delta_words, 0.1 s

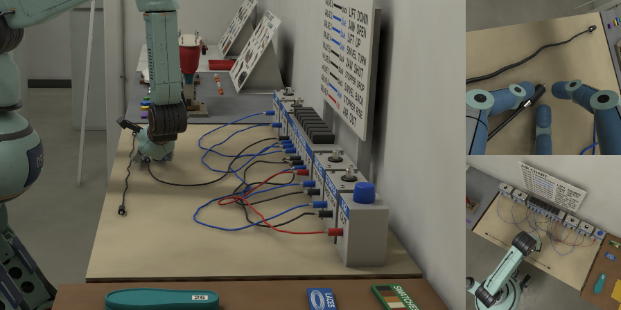R -200 540 1873, -25 56 79, 74 -42 53, 22, tips 0 -19 147, 16 9 146, -17 10 147. Base. Camera 1344, 1 28 96, 100 -2 0

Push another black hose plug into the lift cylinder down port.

R right 0 open 1t500500500i500500500m500499500 B500500500
